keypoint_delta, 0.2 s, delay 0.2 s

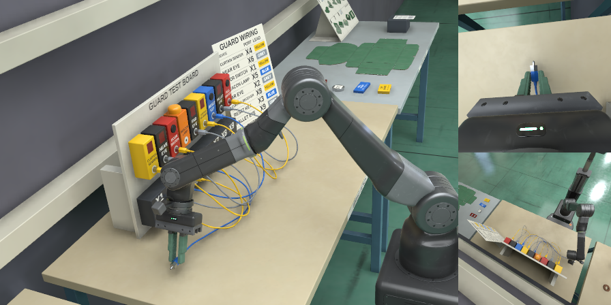R -221 868 1114, -16 93 -34, -90 0 43, 15. Base. Camera 914, -5 46 89, 100 10 0

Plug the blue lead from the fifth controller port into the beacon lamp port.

R579445509463501516496500511 B500500500
